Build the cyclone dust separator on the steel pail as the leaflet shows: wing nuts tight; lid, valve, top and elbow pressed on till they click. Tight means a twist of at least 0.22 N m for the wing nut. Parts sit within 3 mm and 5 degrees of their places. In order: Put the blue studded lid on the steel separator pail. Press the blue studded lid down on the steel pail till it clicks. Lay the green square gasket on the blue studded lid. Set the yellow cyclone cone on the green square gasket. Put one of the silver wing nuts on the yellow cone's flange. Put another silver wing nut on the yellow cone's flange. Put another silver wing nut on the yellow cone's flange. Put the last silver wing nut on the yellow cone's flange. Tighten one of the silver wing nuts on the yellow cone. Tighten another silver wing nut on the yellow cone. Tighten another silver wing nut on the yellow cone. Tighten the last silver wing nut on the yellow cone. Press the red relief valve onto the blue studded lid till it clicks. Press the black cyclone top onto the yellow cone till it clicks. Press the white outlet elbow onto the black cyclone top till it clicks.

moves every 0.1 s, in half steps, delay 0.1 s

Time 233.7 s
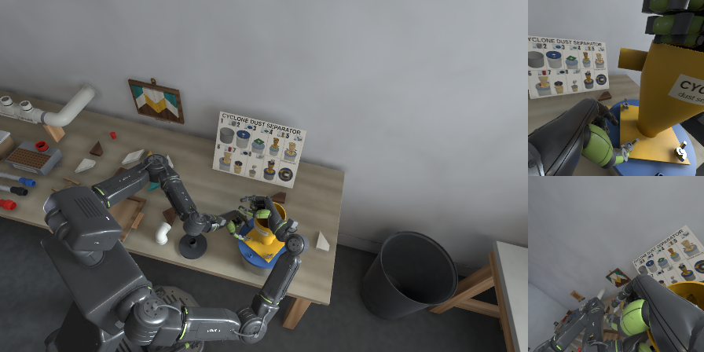C553 R496734392401506514514496599005t515532625i515561626m506543574r490540567l478538560e507776308 L500784392565572475465500406027t516484625i515426626m507457574r490460566l478461560e412752441

Rl498501501 L509500521t498494500
Rl497501501 L513500520t498493499e498490504
Rl498501501 L516500518t499492499
Rl498500502 L517502515t500492499
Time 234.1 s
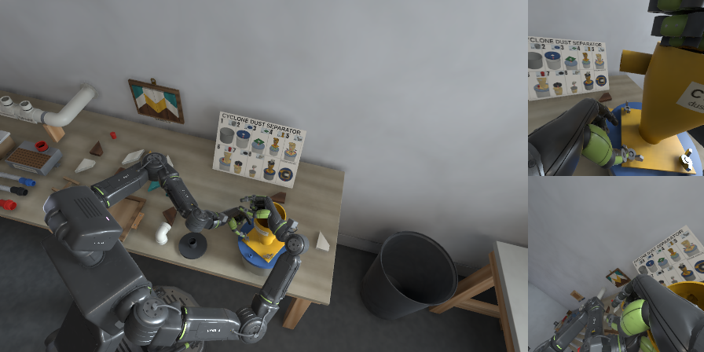C553 R496734392401507514514495599005t515532625i515561626m506543574r490540567l478539560e507776309 L502784395565572475464500407028t513484625i515426626m507457574r490460566l478461560e411752442

Rl499501502 L517504509t502491499
Rl498500502 L518504506
Rl498501502 L520504502t503492499
Rl497500502 L523504500t504491499
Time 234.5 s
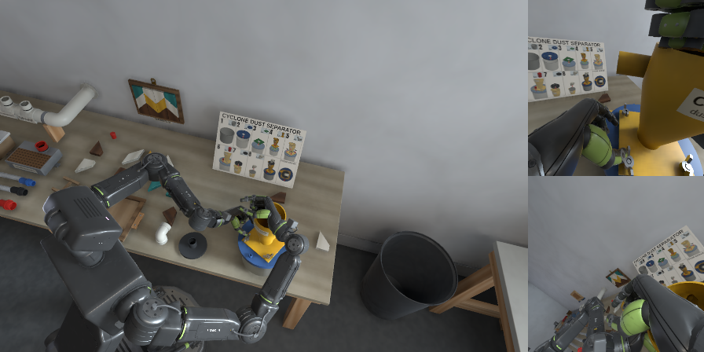C553 R496734392401506514514495599005t515532625i515561626m506543574r490540567l478538560e507777309 L504784396565572475464500407027t511484624i515426626m507457574r490460566l478461560e412751441

Rl498501501 L525508493t506490499
Rl497501501 L527510489t509490499
R496536511l498501501 L527512486t512490500
R496538511 L527514486t516491500
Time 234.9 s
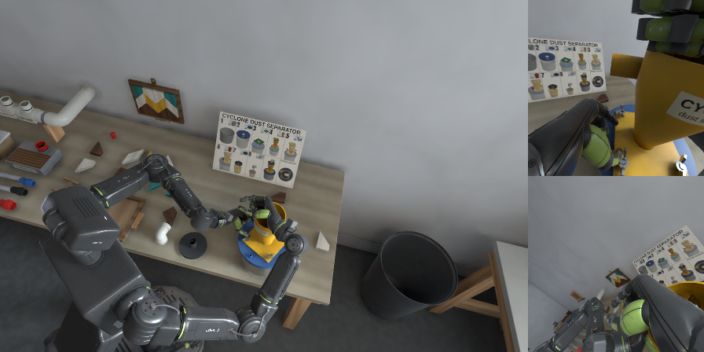C553 R495734392401507515515495599005t515532625i515561626m506543574r490540567l478539560e507777309 L506783394564572474463499407024t505481623i515426626m507457574r490460566l478461560e414751439

L526516485t519492501
Rl498500502 L526516482
L527516479t522494502
L524516476t524496502
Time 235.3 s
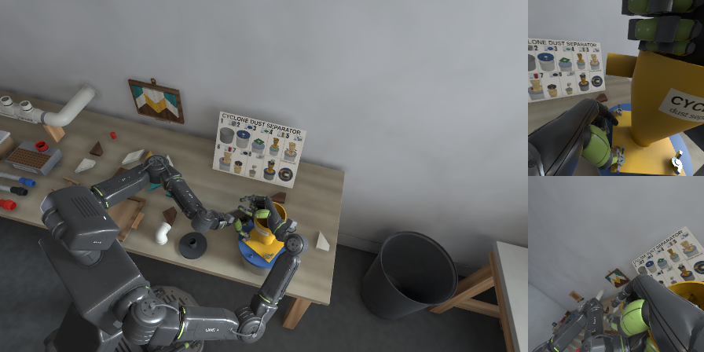C553 R496734392401507515515495599005t515532625i515561626m506543574r490540567l478538560e507777308 L506783393564573474463499407019t503476622i515426626m507457574r490460566l478461560e415751438

L519516475t526498502e523506474
R495538509 L514516476t527502502e518502481
Rl498501502 L511516479t527506502
L500512487t517506500
